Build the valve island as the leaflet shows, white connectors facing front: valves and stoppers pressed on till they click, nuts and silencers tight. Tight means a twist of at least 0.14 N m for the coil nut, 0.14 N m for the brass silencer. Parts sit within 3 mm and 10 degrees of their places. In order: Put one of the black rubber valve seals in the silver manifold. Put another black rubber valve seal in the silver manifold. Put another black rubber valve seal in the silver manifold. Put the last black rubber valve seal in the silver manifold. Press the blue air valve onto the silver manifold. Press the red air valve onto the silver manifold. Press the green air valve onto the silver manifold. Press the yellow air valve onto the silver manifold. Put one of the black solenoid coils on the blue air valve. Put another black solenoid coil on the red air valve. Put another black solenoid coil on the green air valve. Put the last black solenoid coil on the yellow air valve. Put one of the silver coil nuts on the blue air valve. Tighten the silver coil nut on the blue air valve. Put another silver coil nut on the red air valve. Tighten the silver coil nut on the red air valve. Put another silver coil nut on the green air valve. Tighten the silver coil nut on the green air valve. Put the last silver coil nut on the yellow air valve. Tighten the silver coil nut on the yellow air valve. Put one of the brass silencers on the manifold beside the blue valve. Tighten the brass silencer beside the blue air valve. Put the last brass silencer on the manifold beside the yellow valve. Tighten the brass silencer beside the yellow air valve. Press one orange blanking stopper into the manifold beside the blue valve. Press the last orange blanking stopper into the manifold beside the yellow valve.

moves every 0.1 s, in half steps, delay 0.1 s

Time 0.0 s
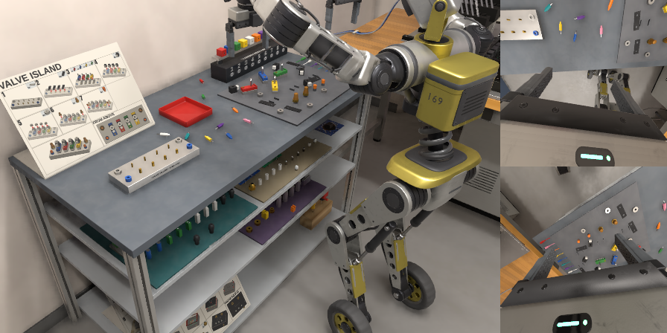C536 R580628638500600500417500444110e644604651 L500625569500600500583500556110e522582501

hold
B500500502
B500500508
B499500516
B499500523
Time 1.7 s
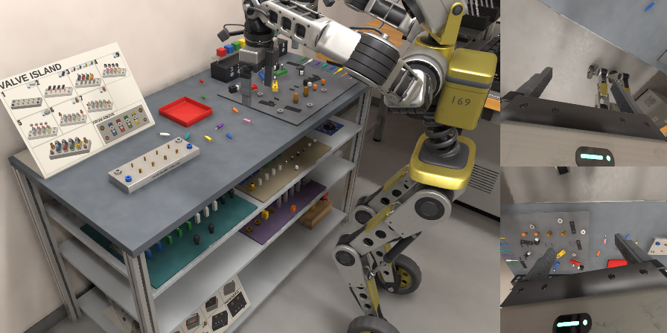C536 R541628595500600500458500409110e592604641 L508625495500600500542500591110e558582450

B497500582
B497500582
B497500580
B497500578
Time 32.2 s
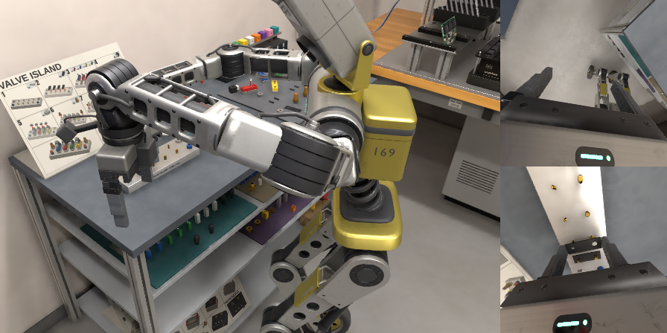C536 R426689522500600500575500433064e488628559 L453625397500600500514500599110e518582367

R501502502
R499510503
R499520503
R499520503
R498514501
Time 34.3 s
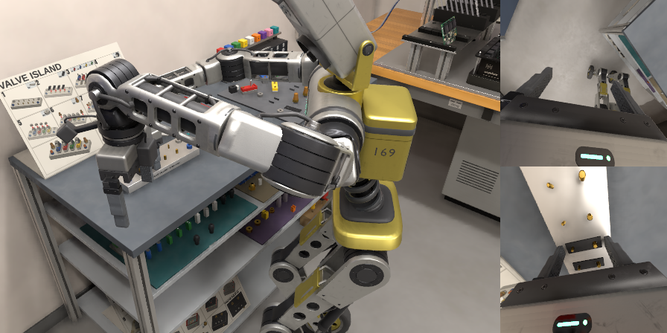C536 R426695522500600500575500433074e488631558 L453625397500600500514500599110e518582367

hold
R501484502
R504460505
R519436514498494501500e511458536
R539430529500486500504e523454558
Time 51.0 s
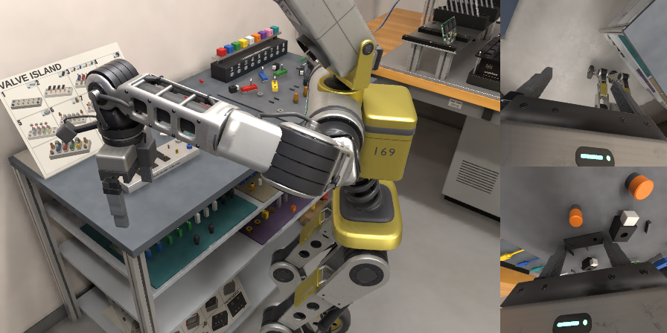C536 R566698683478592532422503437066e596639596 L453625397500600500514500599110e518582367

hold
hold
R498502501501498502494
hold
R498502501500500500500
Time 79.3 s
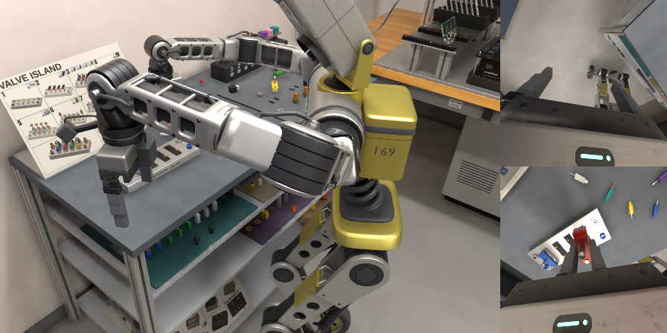C536 R437669543501600500585499553021e499628580 L453625397500600500514500599110e518581367

R445496413501462502500
R454504428501470502500
R471514452501480502500
R486520478498490501500
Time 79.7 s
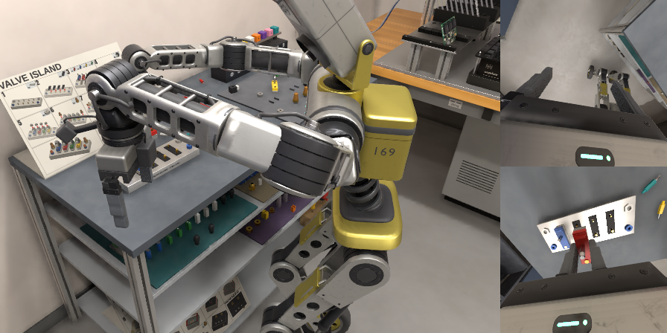C536 R427669526500600500569500573021e489625562 L453625397500600500514500599110e518581367

R495520493498496501500
R500512500
hold
hold
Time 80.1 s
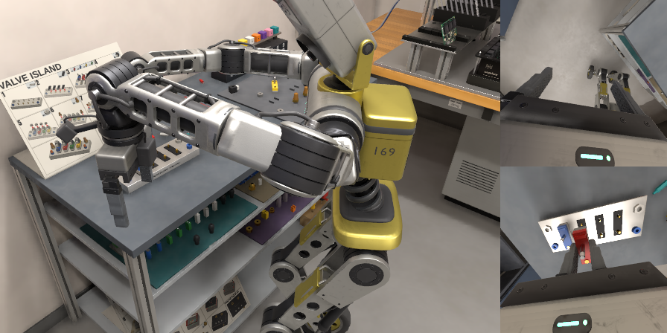C536 R426672524500600500566500575021e488627559 L453625397500600500514500599110e518581367

hold
R500516500
R499534498
R498548496500502500500
R500552496
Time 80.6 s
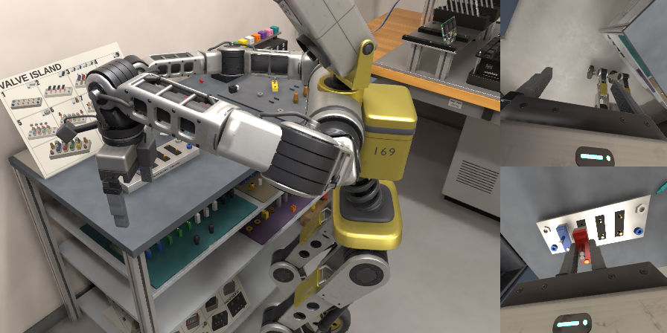C536 R426676524500600500566501575021e488629559 L453625397500600500514500599110e518581367

R501548497
R502540499
R502528499
R502518499
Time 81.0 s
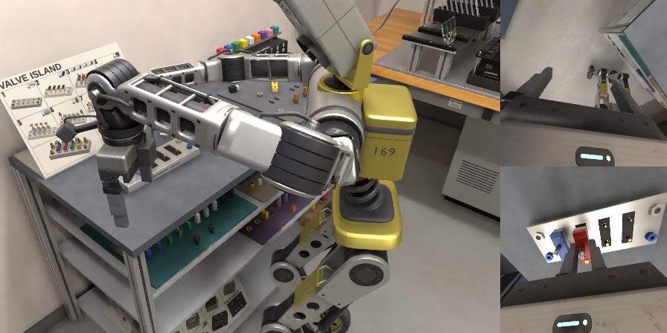C536 R426686523500600500567500574021e488634559 L453625397500600500514500599110e518581367

R502508499
hold
hold
R502506499
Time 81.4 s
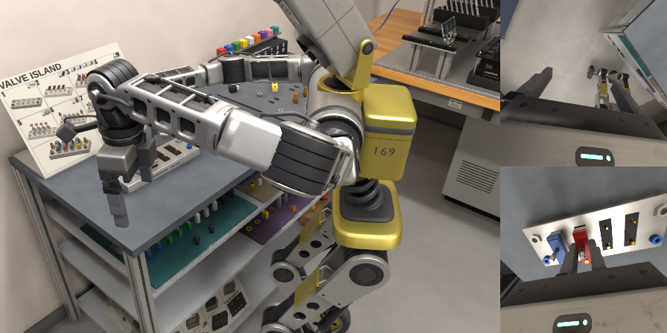C536 R426689523499600500567501574021e489635559 L453625397500600500514500599110e518581367

R502510499
R502514499
R502512499
R502514499
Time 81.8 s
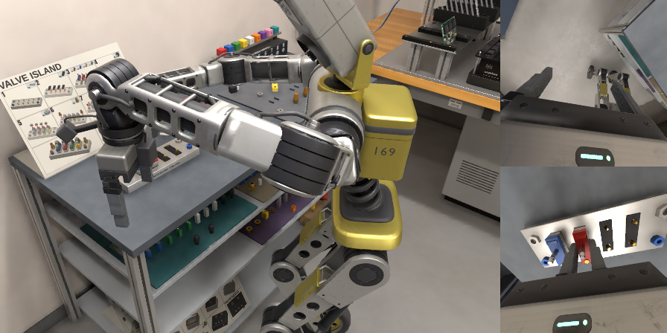C536 R426690523499600500567501574021e489636559 L453625397500600500514500599110e518581367

R502512499
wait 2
R502502499
R503494501
R503492501
hold
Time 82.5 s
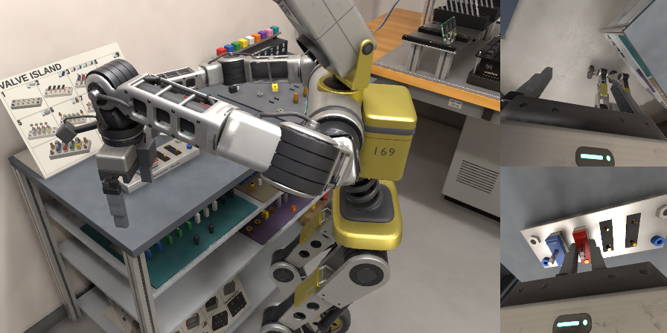C536 R426690523499600500567501574021e489636559 L453625397500600500514500599110e518582367

hold
R503492501499500498515
R503492501499500498509
R500494500500500500500
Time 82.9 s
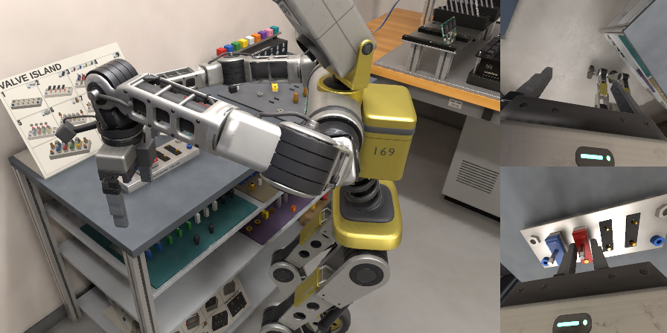C536 R426690523500600500567500574036e489635559 L453625397500600500514500599110e518581367

hold
hold
hold
R500480500
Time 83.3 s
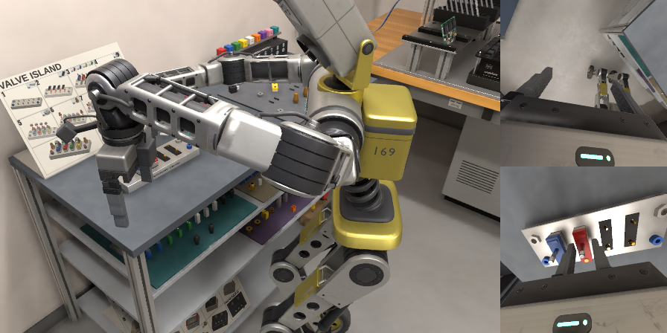C536 R426690523500600500567500574030e489635559 L453625397500600500514500599110e518581367

R501456502
R501426502
R502408506
R522420530503500501500
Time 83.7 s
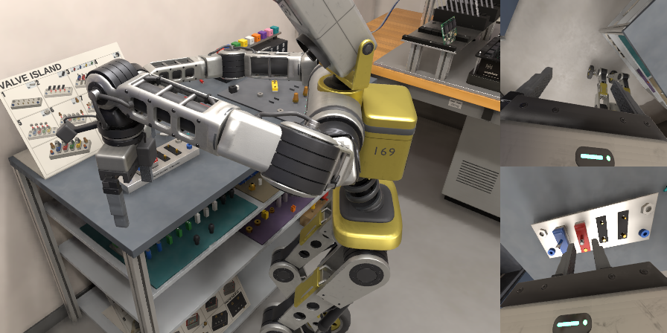C536 R426675524500600500567501574030e488628560 L453625397500600500514500599110e518581367

R544450557505500502540
R557478576503502503540
R561498585504502505530
R562506589506502504500
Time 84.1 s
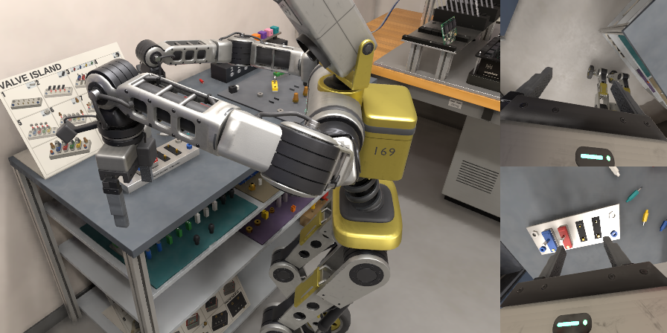C536 R435668537497600502567500574078e494626573 L453625397500600500514500599110e518582367

R563506591505502502500
R566508592505502502500
R565508590504502505500
R562508589504500505500
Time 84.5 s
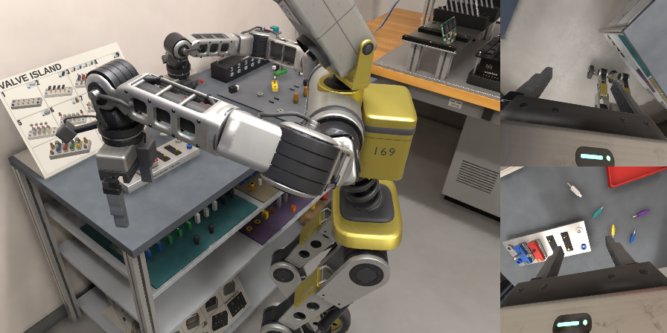C536 R449669557493600507568500573078e509628591 L453625397500600500514500599110e518582367

R560508589505500502500
R563508591505502502500
R563506591506502504500
R564506588506502504500
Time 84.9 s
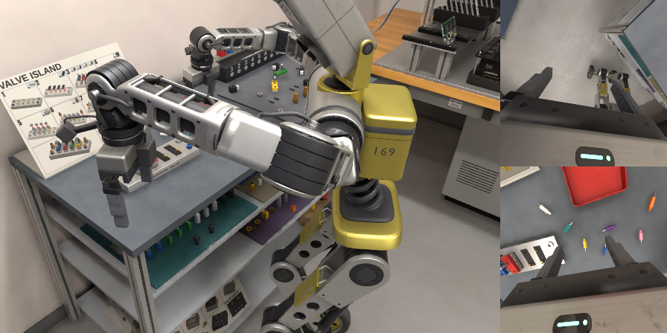C536 R463671577490599510569499572078e529628603 L453625397500600500514500599110e518582367

R563506586504502505500
R561506587504502505500
R562504589506502504500
R563504586506502504500
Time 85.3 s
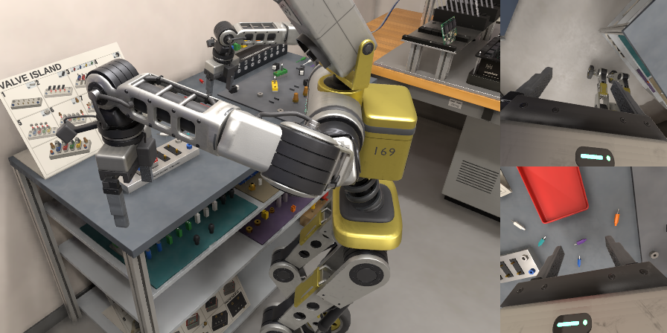C536 R476672597486598514570499571078e550625608 L453625397500600500514500599110e518582367

R564502583504500505500
R565504585504500505500
R561504587506502504500e573484488
R561506587506502504500e565490485
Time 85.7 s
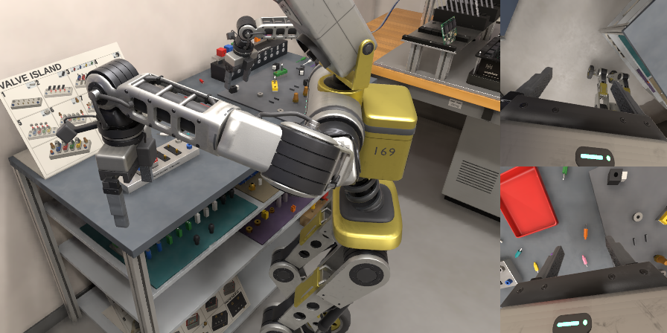C536 R492673618482597519571499571078e574620607 L453625397500600500514500599110e518582367

R561506587504502505500e560492483
R563506586504502505500
R561508587506502504500
R562506589506502504500
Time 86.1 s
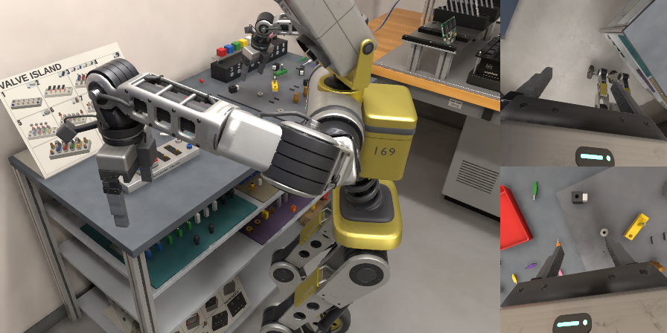C536 R504674636479595522571499570078e583619604 L453625397500600500514500599110e518581367

R563504591505502507500
R563502591505502507500
R561502591506502504500e511506495
R559500588506502504500e507510497
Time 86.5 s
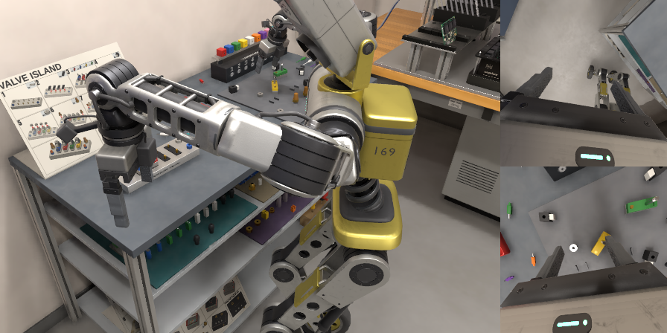C536 R519675659476593526572500569078e590618601 L453625397500600500514500599110e518582367

R562500584507500506500e506508498
R566504587507500506500e495510504
R563508586504502505500e482514510
R548516571503502503500
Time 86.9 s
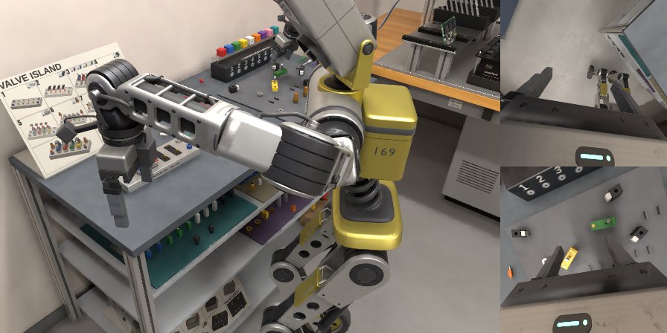C536 R533676678472591529573501568078e589620602 L453625397500600500514500599110e518581367

R534522549503502503500
R517524525503500501500
R506522508
R500514500
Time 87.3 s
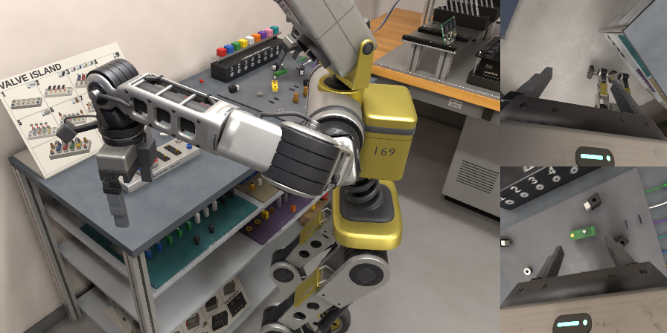C536 R538681685471591531573500568078e585622604 L453625397500600500514500599110e518581367

hold
hold
hold
R493516505
R485534511
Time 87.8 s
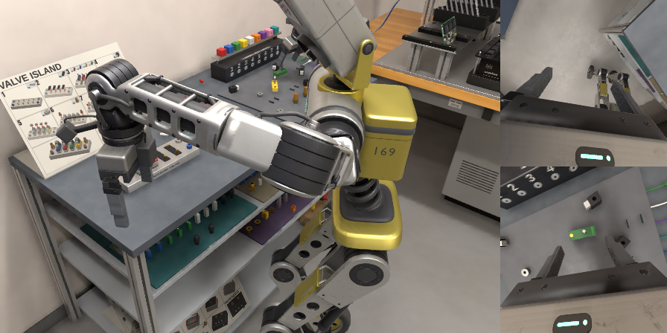C536 R538682685471591531573500568078e585622604 L453625397500600500514500599110e518581367

R478552516500498500500
R479560518
R484548518
R490530513
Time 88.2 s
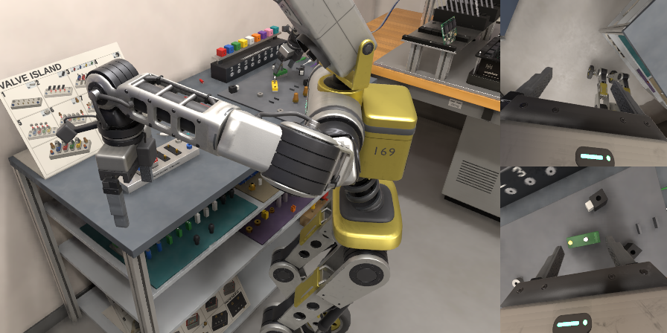C536 R534692688471591530573500569078e577624606 L453625397500600500514500599110e518581367

R496514506
hold
hold
R500500500500500500480
